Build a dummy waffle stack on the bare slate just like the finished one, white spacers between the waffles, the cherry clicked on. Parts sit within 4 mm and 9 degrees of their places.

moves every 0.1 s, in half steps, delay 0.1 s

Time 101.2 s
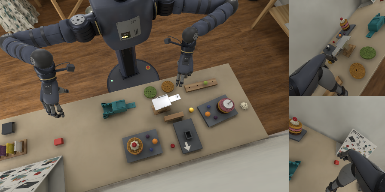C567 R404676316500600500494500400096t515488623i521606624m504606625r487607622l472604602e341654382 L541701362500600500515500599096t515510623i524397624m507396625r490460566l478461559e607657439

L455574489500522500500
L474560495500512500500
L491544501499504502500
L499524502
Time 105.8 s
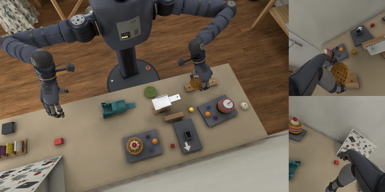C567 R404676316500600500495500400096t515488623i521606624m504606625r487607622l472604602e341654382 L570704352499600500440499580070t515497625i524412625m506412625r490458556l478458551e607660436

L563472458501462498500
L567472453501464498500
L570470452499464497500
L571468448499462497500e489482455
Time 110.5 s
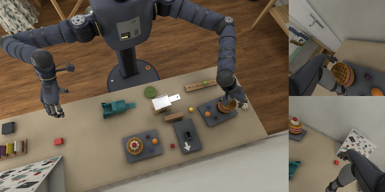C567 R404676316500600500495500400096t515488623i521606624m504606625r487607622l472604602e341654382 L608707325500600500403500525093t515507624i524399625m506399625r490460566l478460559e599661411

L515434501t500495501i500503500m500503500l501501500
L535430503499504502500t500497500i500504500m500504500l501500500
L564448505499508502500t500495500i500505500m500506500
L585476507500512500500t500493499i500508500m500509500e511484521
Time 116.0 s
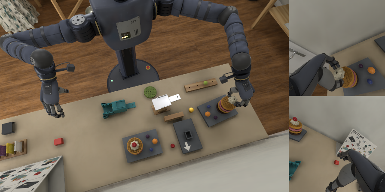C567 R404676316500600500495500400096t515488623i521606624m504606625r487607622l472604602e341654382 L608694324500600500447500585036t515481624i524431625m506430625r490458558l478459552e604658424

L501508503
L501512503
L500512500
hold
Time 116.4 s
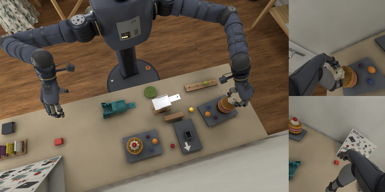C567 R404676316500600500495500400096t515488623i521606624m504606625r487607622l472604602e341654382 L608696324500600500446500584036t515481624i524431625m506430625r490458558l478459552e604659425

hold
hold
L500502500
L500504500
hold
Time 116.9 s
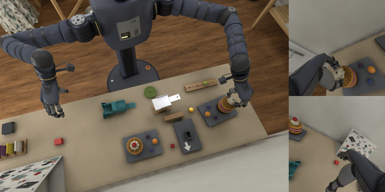C567 R404676316500600500495500400096t515488623i521606624m504606625r487607622l472604602e341654382 L608697324500600500446500584036t515481624i524431625m506430625r490458558l478459552e604659425

hold
hold
L500516500
L500530500
L500530500
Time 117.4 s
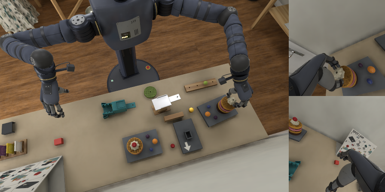C567 R404676316500600500495500400096t515488623i521606624m504606625r487607622l472604602e341654382 L608698324500600500447500584036t515481624i524431625m506430625r490458558l478459552e604660425

L500522500t501495499
Lt500498500i500501500m500501500
Lt500501500i500499500m500499500
Lt500503500i500497500m500497500
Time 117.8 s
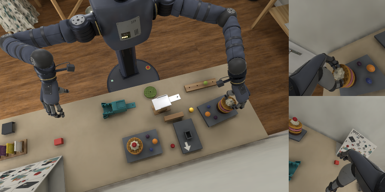C567 R404676316500600500495500400096t515488623i521606624m504606625r487607622l472604602e341654382 L608703324500600500446500584035t515481624i524431625m506430625r490458558l478459553e604661425

Lt500504500i500496500m500496500
Lt500505500i500495500m500495500
Lt500507500i500491500m500491500r500500503l500500502
Lt500505500i500492500r500500504l501503503
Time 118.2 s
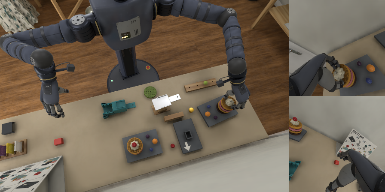C567 R404676316500600500495500400096t515488623i521606624m504606625r487607622l472604602e341654382 L608703324500600500446500584043t515485624i524427625m506426625r490458558l478459553e604661425

Lt500501500r500501503l501502504
Lr500500502l500500503
Lr500500502l500500503
Lr500500502
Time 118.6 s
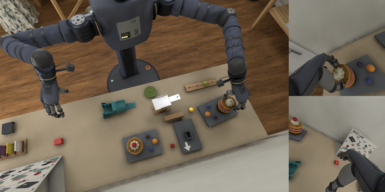C567 R404676316500600500495500400096t515488623i521606624m504606625r487607622l472604602e341654382 L608703324500600500446500584054t515488624i524419625m506419625r490459562l479460557e604661425

Lr500500502
Li499500500r500500502l500500501
Ll500500501
L500496500
L500474500r500501502e501484498
L495452496t500498500r500501501
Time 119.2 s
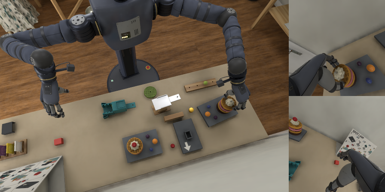C567 R404676316500600500495500400096t515488623i521606624m504606625r487607622l472604602e341654382 L608703324500600500446500584054t515488624i523419625m506419625r490459565l479461559e604661425

L468458477500502500500t500499500m500501500
L435480456500506500500t500499500m500500501
L416502440500510500500t500495500i500503500m500502500r500500499l500500499
L410514438501510498500t500498500i500502500m500502500r500500501l501500500e471500431
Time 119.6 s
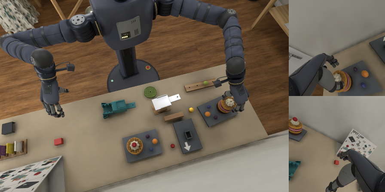C567 R404676316500600500494500400096t515488623i521606624m504606625r487607622l472604602e341654382 L599696317500600500449500586053t515487624i523419625m506419625r490460566l479461559e603658419

L408522437500508500500t500496500i500502500r499500500e465502429
L408520437500508500500t500501500m500502500r500500501l500500501e460506431
L408524439500510500500m500501500e454510429
L406524439500510500500t500501500e449510431
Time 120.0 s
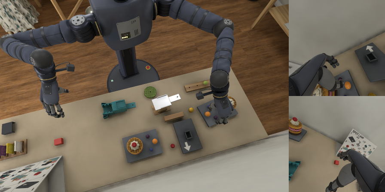C567 R404675316500600500495500400096t515488623i521606624m504606625r487607622l472604602e341654382 L579700304500600501455499589047t515484624i523421625m506422625r490460566l479461559e595659404

Re501508498 L408524439500510500500t500495500i500502500m500502500r500500499l500500499e446510434
L408520439498510499500t500498500r499500500l501500500e441508435
L408520439498508499500t500496500r500500499l500500499e434508437
L406518437498508499500t500501500i500502500m500501500r500500501l500500501e425506437
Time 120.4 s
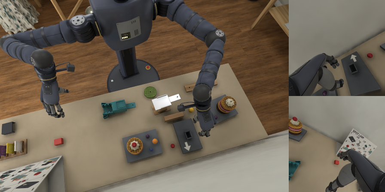C567 R404676316500600500495500400096t515488623i521606624m504606625r487607622l472604602e341654382 L560705291500600501462499592044t515482624i523423625m506423625r490460566l479461559e584661390

L408524437500510500500t500496500m500502500r500500499l500500499e416508438
L410528438500510500500t500500501r500500501l500500501e412512445
L417530443498508499500t500496500i500501500m500502500r500500499l500500499e411512451
L429532451498508499500t500501500m500500501r500500501l500500501
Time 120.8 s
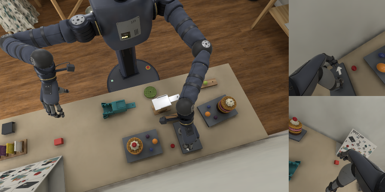C567 R404676316500600500494500400096t515488623i521606624m504606625r487607622l472604602e341654382 L540710277500600501468499595040t515480625i523425625m506425625r490460566l479461559e566663376

L456534470m500499500
L483536489m500499500
L501524498
hold
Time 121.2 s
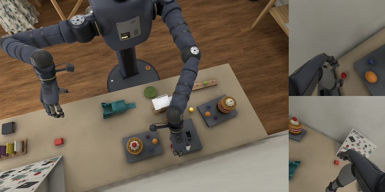C567 R404676316500600500495500400096t515488623i521606624m504606625r487607622l472604602e341654382 L532718272500600501471499596041t515481624i523425625m506425625r490460567l478461560e553666371

L502500501
Lr500500499
L500504500
L500522504
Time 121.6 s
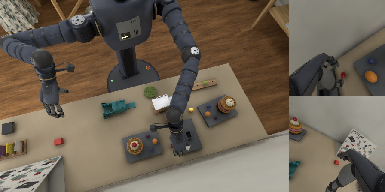C567 R404676316500600500495500400096t515488623i521606624m504606625r487607622l472604602e341654382 L532718272500600500470500596041t515481624i523425625m506425625r490460566l478461560e553667371

L499540508
L502542507
L500532504
L501518503
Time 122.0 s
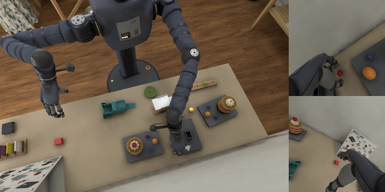C567 R404676316500600500495500400096t515488623i521606624m504606625r487607622l472604602e341654382 L532725273500600500470500596041t515481624i523425625m506425625r490460566l478461560e554670372

hold
hold
Lt500496500i500504500m500504500
Lt500488500i500511500m500512500
Lt500488500i500511500m500512500
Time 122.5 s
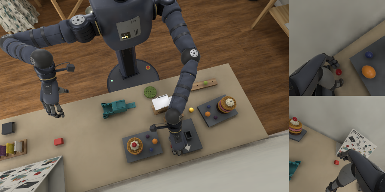C567 R404676316500600500495500400096t515488623i521606624m504606625r487607622l472604602e341654382 L532727273500600500470500596037t515479624i523427625m506427625r490460566l478461560e554672372

Lt500489500i500512500m500512500
Lt500496499i500502500m500502499l501500499
Lt501490497i500504499m500504498r500500498l501500497
Lt502482493i499507497m500506496r500500497
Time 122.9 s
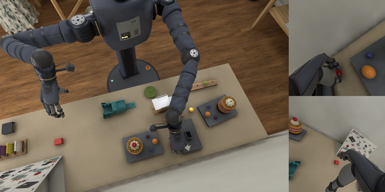C567 R404676316500600500495500400096t515488623i521606624m504606625r487607622l472604602e341654382 L532727273500600500470500596018t515470625i524437626m506437625r490460566l479461560e554671372

Lt502482494i499509497m499508497r500500497
Lt502482494i498511496m499510496r500500497l501500497
Lt502484495r500500497
Lm500507497
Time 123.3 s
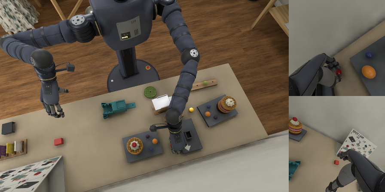C567 R404676316500600500495500400096t515488623i521606624m504606625r487607622l472604602e341654382 L532727273500600500470500596014t515467623i524437625m506439624r490460562l479461556e554671372

Lr500500497l500500498
hold
L499496502t503483494r500499497l500500498
L499478502
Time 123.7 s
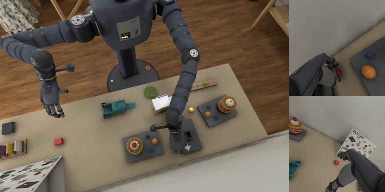C567 R404676316500600500495500400096t515488623i521606624m504606625r487607622l472604602e341654382 L532727273500600500470500596014t515467624i524437625m506439624r490460559l479461554e554671372

L506454502
L519430512499498502500r499499499l500499499e534462506
L536418524499496502500
L558426539500492500500
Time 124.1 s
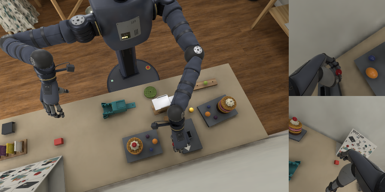C567 R404676316500600500495500400096t515488623i521606624m504606625r487607622l472604602e341654382 L535716275500600500470500595014t515467624i524437625m506439624r490459557l479460552e557667373

L573446549502486501500m500506498r500499499l500499499
L584462555502484501500
L589470559502484501500e574484552
L590472562502486501500e572482557
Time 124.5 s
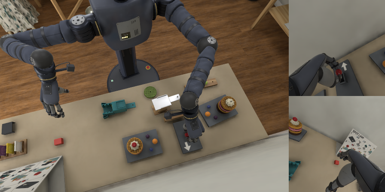C567 R404676316500600500495500400096t515488623i521606624m504606625r487607622l472604602e341654382 L550705285500600500461500592014t515467624i524437625m506439625r490458556l478459551e572662381

L588472561500486500500e567484560
L586472561500484500500
L586474561502484501500
L588472561502486501500
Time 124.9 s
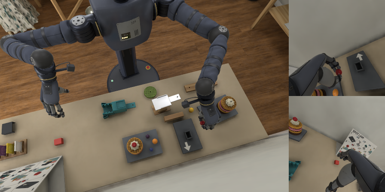C567 R404676316500600500495500400096t515488623i521606624m504606625r487607622l472604602e342655382 L569699298500600499450500587014t515467624i524437625m506439625r490458556l478459551e587659393

L590474562502486501500
L591472560502486501500e540484562
L589472557500486500500e536482563
L589474559501484498500
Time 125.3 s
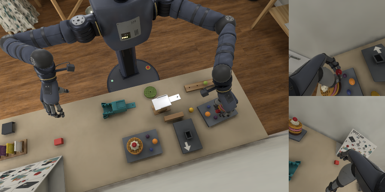C567 R404676316500600500495500400096t515488623i521606624m504606625r487607622l472604602e342654382 L588693311499600500441500581014t515467624i524437625m506439625r490458556l478459551e597657407

L587478559501486498500
L575488550500488500500
L556504538502490501500
L528518521
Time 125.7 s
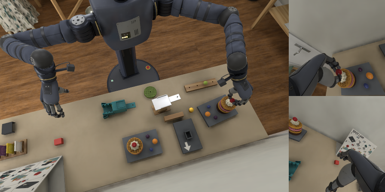C567 R404676316500600500495500400096t515488623i521606624m504606625r487607622l472604602e341654382 L605689323500600500434500575014t515467624i524437625m506439625r490458556l478459551e603655420

L508524507
L499518502
hold
hold
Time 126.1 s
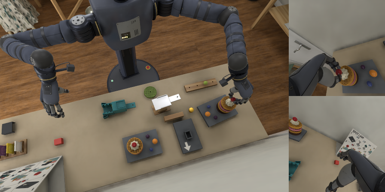C567 R404676316500600500494500400096t515488623i521606624m504606625r487607622l472604602e341654382 L607693325500600501433499574014t515467624i524437625m506439625r490458556l478459551e604657423

hold
L501504498
L503510497
L503512497
L503512499
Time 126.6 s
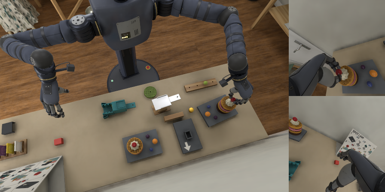C567 R404676316500600500495500400096t515488623i521606624m504606625r487607622l472604602e341654382 L608694325500600500433500574014t515467624i524437625m506439625r490458556l478459551e604657423

Li498512496r500499499l500499500
hold
hold
hold
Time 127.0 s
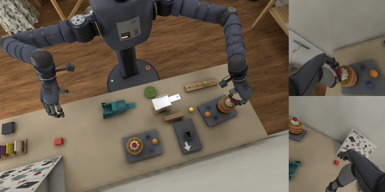C567 R404676316500600500495500400096t515488623i521606624m504606625r487607622l472604602e341654382 L608696325500600500433500574014t515467624i524437625m506439625r490457556l478458551e604658422

hold
L499506502
L499512502
L499514502
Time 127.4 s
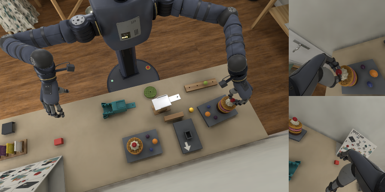C567 R404676316500600500495500400096t515488623i521606624m504606625r487607622l472604602e341654382 L608696325500600500433500574014t515467624i524437625m506439625r490457556l478458551e604658423

L499510502
L499508502500500500500
hold
L500508500
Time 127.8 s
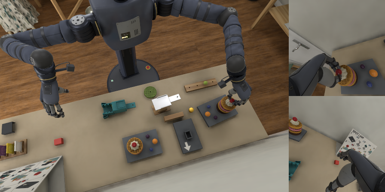C567 R404676316500600500495500400096t515488623i521606624m504606625r487607622l472604602e341654382 L608697325500600500433500574014t515467624i524437625m506439625r490457556l478458551e604659423

hold
Lt502486496i498510497m500504499
L500504500t502490497i499508497m500503499
L500498500t501493498i499507498m500501500
L500494500t501495499i499505499m501500500
L501490503t501496499i499504499r500500501
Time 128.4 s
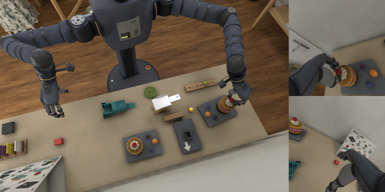C567 R404676316500600500495500400096t515488623i521606624m504606625r487607622l472604602e341654382 L608697325500600500433500574014t515467624i524437625m506439625r490457556l478458551e604659423

Lt501498499i499503499m500499500r500500502l501501501
Lt500498500r500501503l501501502
Lr500501503l501501503
Lt500499500m500501500
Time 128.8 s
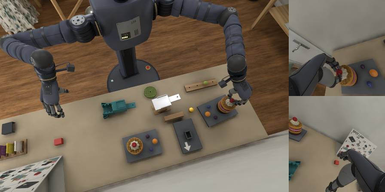C567 R404676316500600500495500400096t515488623i521606624m504606625r487607622l472604602e341654382 L608696325500600500433500574016t516468624i524436625m506438625r490458557l478459552e604658423

L500498500i500502500
Lt500500499i500501500r500500499l500500499
Lt500501500i500499500m500499500
Lt500502500i500498500m500497500
Lt500503500i500496500m500496500
Lt500505500i500495500m500495500
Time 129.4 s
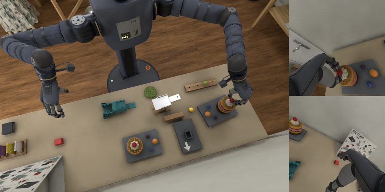C567 R404676316500600500495500400096t515488623i521606624m504606625r487607622l472604602e341654382 L608696325500600500433500574018t516469624i524435625m506437625r490458558l478459553e604658423

Lt500505500i500497500m500495500r500500502l500501502
Ll501502503
Lr500503504l501502503
Lt500501500r500502504l501501503
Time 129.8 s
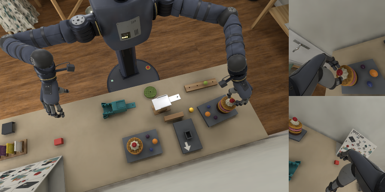C567 R404676316500600500495500400096t515488623i521606624m504606625r487607622l472604602e341654382 L608696325500600500433500574028t515474624i524431625m506431625r490458560l478460555e604658423

L499496502l500500502
L499480504r500500502l500500502e501486503
L495462507r500500502l500500502e502478505
L484450526
